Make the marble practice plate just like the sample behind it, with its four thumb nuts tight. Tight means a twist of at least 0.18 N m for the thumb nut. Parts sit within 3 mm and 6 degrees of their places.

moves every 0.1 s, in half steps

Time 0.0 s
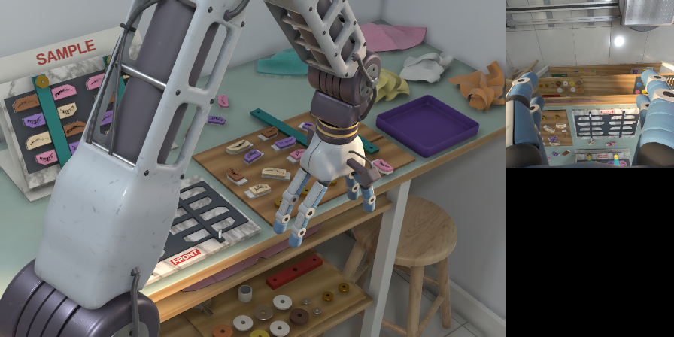C536 R538690489500600500420500440126t518426647i518574647m482574647r482426647e497560436

hold
B500498501
B500494502
B500488504
B500482506
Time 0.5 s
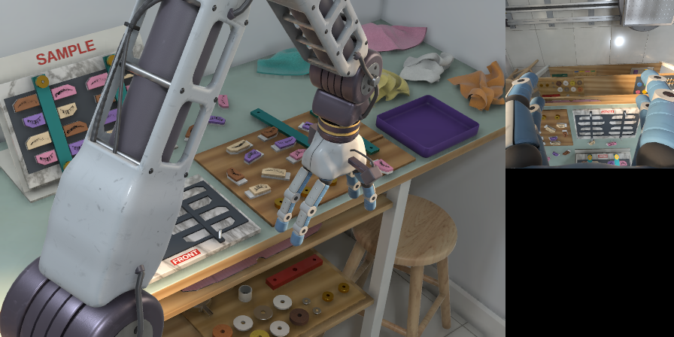C536 R539690491500600500420500440126t518426647i518574647m482574647r482426647e498560438

B500475509
B501469511
B500463513
B499457514
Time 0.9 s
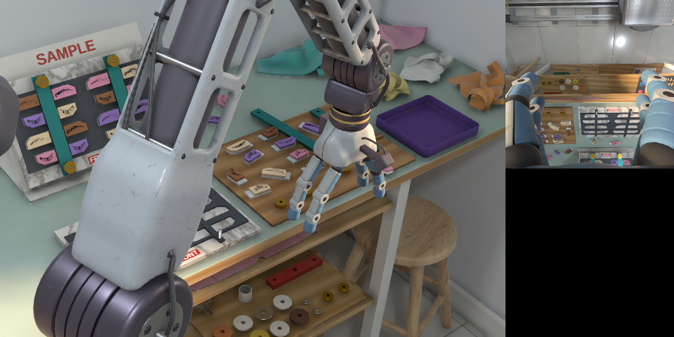C536 R544690499500600500422500438126t518426647i518574647m482574647r482426647e505560445

B499452516
B499447518
B498442520
B497438522
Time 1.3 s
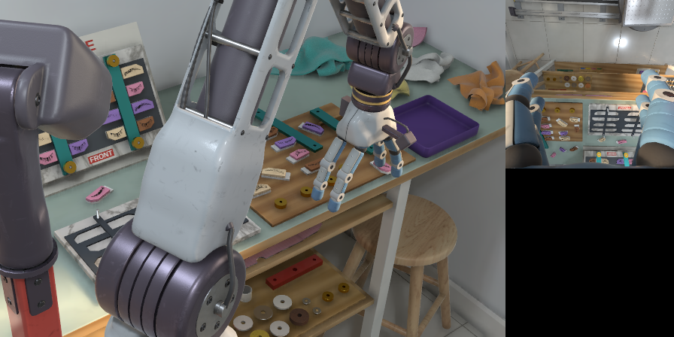C536 R554689514500600500425500434126t518426647i518574647m482574647r482426647e518560458

B495434523
B494431524
B493428525
B492425526
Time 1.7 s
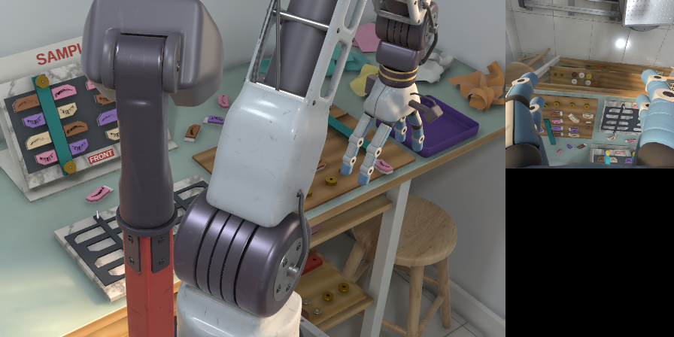C536 R567690533500600500430500429126t518426647i518574647m482574647r482426647e535560475

B490424526
B488422526
B486422527
B485422527
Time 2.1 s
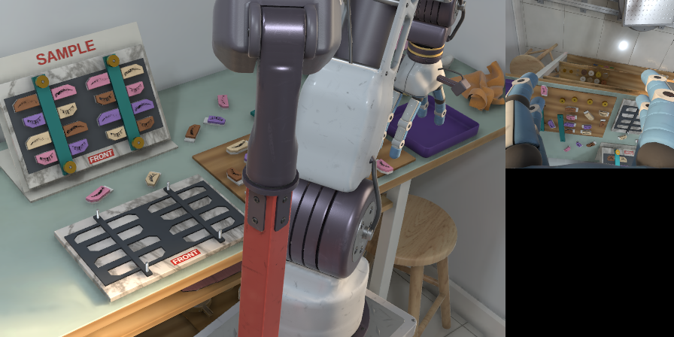C536 R582690554500600500435500424126t518426647i518574647m482574647r482426647e554560493

B484423527
B482424526
B481425526
B480428525
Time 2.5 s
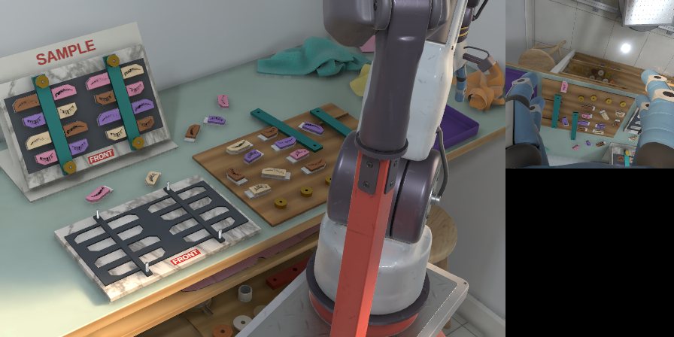C536 R595690572500600500440500420126t518426647i518574647m482574647r482426647e573560511

B480431525
B480434524
B480437523
B479442521
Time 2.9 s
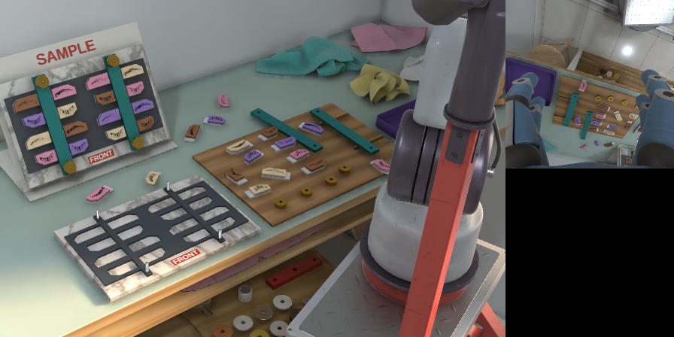C536 R609690592500600500447500415126t518426647i518574647m482574647r482426647e590560528

B480447519
B481451518
B483456516
B484462514
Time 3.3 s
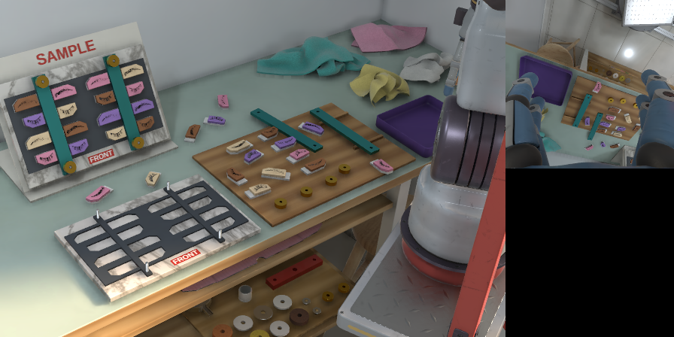C536 R620690604500600500451500413126t518426647i518574647m482574647r482426647e604560539

B486468512
B488473511
B491478508
B493484506
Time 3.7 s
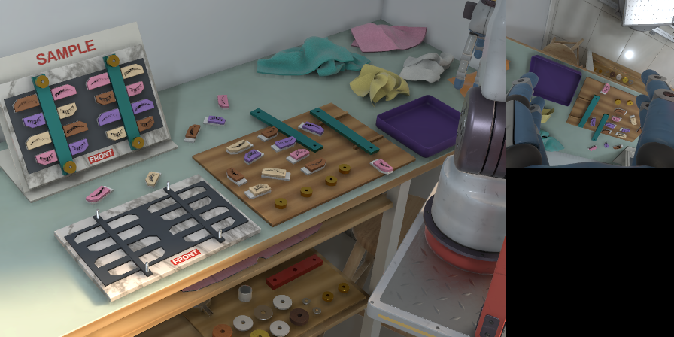C536 R625690612500600500454500411126t518426647i518574647m482574647r482426647e611560546

B495490504
hold
hold
hold
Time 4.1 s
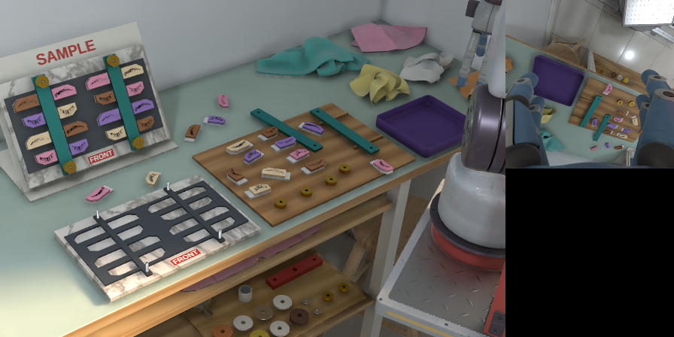C536 R626690613500600500454500411126t518426647i518574647m482574647r482426647e613560548

hold
hold
R498502500
R496510502e492510502
R494524502e486522507
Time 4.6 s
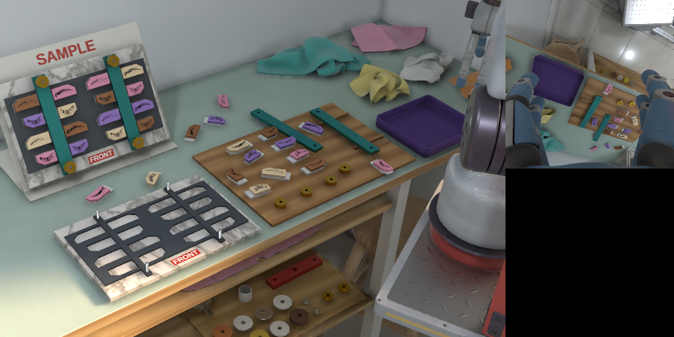C536 R626690613500600500454500411126t518426647i518574647m482574647r482426647e613561548

R494538504e480534509
R498546502e480540511
R498554502e483546515
R500550500e482544511
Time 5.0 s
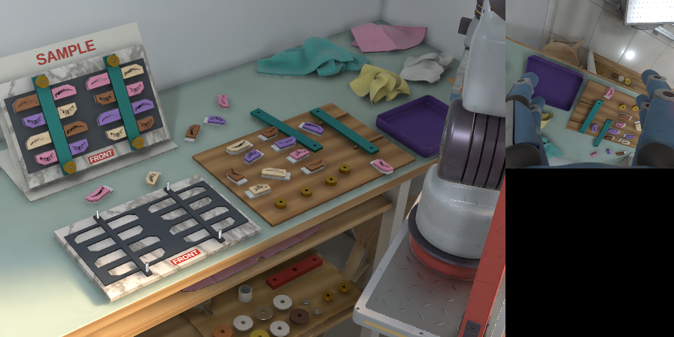C536 R625701614500600500454500411126t518426647i518574647m482574647r482426647e609569551

R502546500e482542507
R500542500e482542505
R500544498e484542505
R500544498e486542507
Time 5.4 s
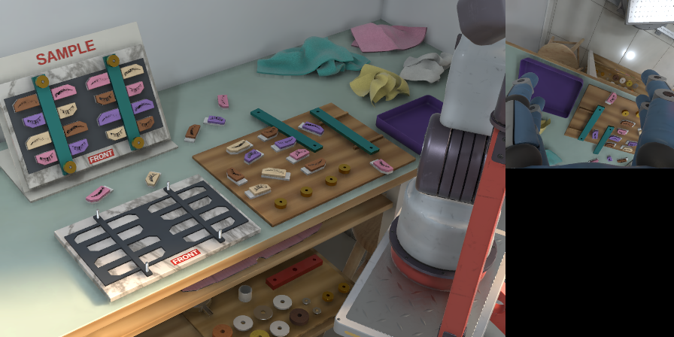C536 R625709614500600500454500411126t518426647i518574647m482574647r482426647e606577552

R500544500e486542507
R500542502e486542507
R494544502500500498500e484542507
R490542504e482542507
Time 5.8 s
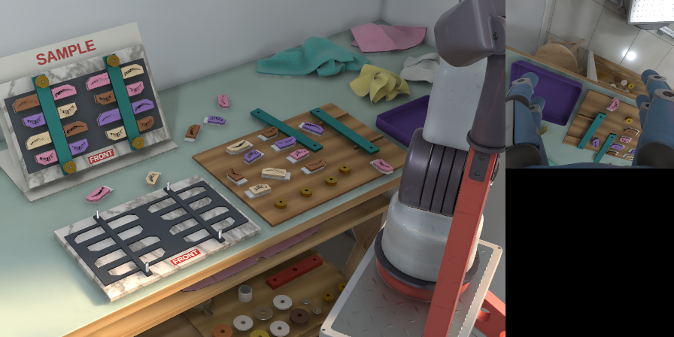C536 R624719614500600500454500411126t518426647i518574647m482574647r482426647e603586553

R484544507e480544509
R484542509e480544507
R482544509e480546509
R482544509e482546509
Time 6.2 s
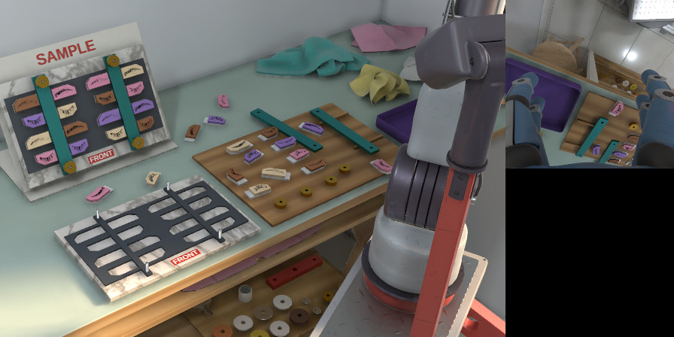C536 R621728616501600500454500411126t518426647i518574647m482574647r482426647e599595555

R484544509e484544509
R488538506e484542505
R492526504e486536499
R494514502e490520496
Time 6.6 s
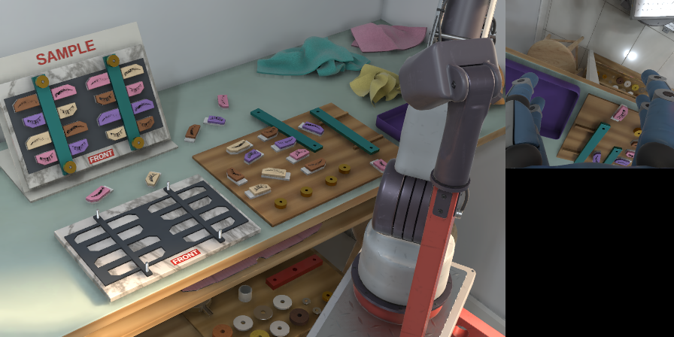C536 R619734617501600500454500411126t518426647i518574647m482574647r482426647e596603556

hold
hold
hold
hold
R480504499500520500500t500501500
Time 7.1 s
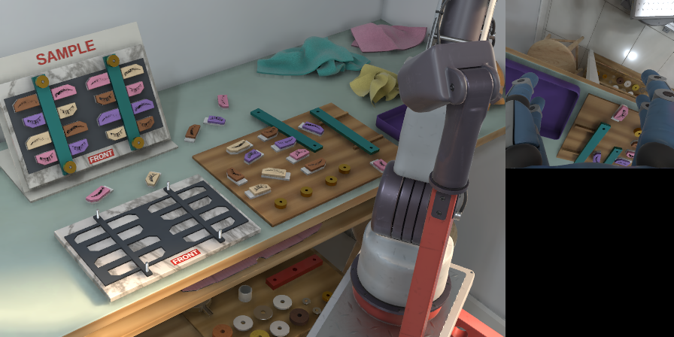C536 R619734617501600500454500411126t518426647i518574647m482574647r482426647e595604556

R456506496500542502500t500504500i500496500m500496500r500504500
R424508493502566502500t500507500i500493500m500493500r500507500
R404510492502584502500t500509500i500490500m500490500r500510500
R390510492502594502500t500510500i500490500m500490500r500510500
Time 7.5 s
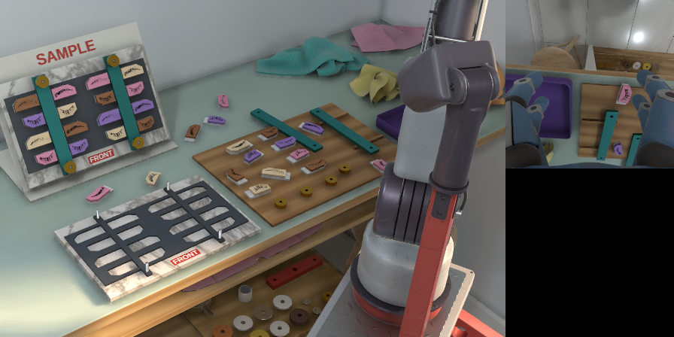C536 R605736616500600501422501437116t518434647i518566647m482566647r482434647e590602555

R388510492502596504500t500508500i500490500m500490500r500510500
R388506492504596504500t500506500i500490500m500490500r500510500
R390506494504594502500t500505500i500489500m500489500r500511500
R394506496504592500500t500506500i500489500m500489500r500511500
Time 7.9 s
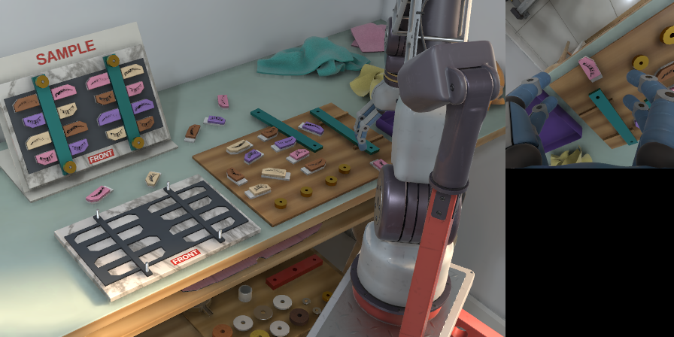C536 R583737615501600503400501498094t518443647i518553647m482553647r482447647e580601554

R398510496504590500500t500507500i500489500m500489500r500511500
R400512496504588502500t500508500i500489500m500489500r500511500
R400514498504588502500t500508500i500489500m500489500r500511500
R410514499502580500500t500508500i500489500m500489500r500511500
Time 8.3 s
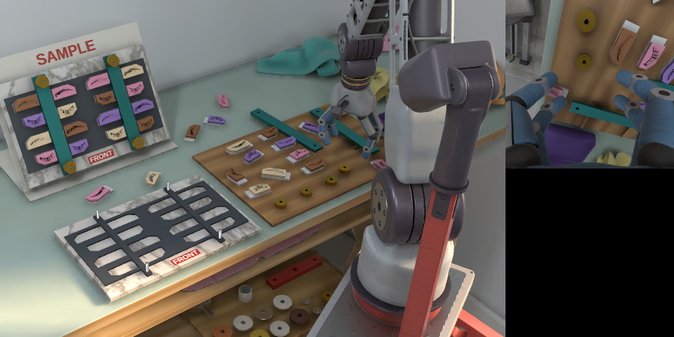C536 R562740615504600505418500557071t518453647i518540647m482540647r482460647e569602555

R430510499502566500500t500508500i500489500m500489500r500511500
R458506498502544500500t500508500i500488500m500488500r500512500
R480502497t500509500i500494500m500494500r500506500
Rt500510500i500494500m500494500r500506500
